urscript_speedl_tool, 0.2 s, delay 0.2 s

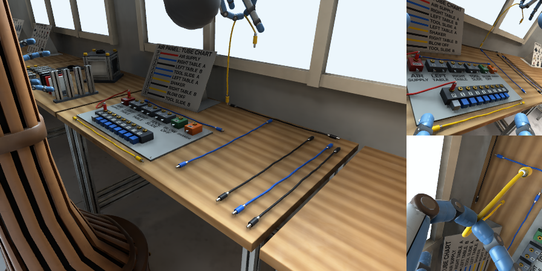R 143 66 1080, 40 84 38, -86 48 -17, 0, tips 0 -9 165, 123 0 175, -1 10 165, -115 0 177. L -663 261 1172, 98 -1 19, 5 -95 -32, 195, tips 0 110 179, 110 0 179, 0 -109 179, -109 0 179. Camera 505, 0 44 90, 100 0 0

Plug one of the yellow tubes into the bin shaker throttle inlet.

speedl(in_tool([0.002, 0.001, 0.001, 0.00, 0.00, 0.00]), a=5) # right
rq_move(255) # right
set_thumb([0.000, 0.000, 0.000]) # right
set_index([0.000, 0.000, 0.000]) # right
set_middle([0.000, 0.000, 0.000]) # right
set_ring([0.000, 0.000, 0.000]) # right
speedl(in_tool([0.000, 0.000, 0.000, 0.00, 0.00, 0.00]), a=5) # left
rq_move(0) # left
set_thumb([0.000, 0.000, 0.000]) # left
set_index([0.000, 0.000, 0.000]) # left
set_middle([0.000, 0.000, 0.000]) # left
set_ring([0.000, 0.000, 0.000]) # left
